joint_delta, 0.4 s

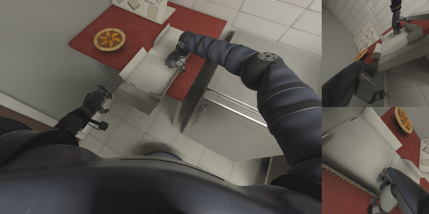R joints 71 -1 -104 41 86 -49 -23, 616 15 867, 0 -36 -93, 40 86 -33, 27, tips 16 17 106, 17 75 105, 6 44 74, -10 40 66, -21 39 60. L joints -43 34 5 126 2 -28 32, 347 313 883, 33 -1 -94, -94 3 -33, 47, tips 19 -15 125, 21 -77 125, 4 -77 125, -14 -110 113, -21 -39 59. Torso joints 811. Base. Head 11 66. Camera 99 8 1499, 41 8 -91, 18 -98 0

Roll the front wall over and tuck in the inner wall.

R476451500404514481452513t500501500i497525504m500500500r500500500l500500499 L544417467343439660473501t500500500i500500500r499492500l500500500 T499 B500500500
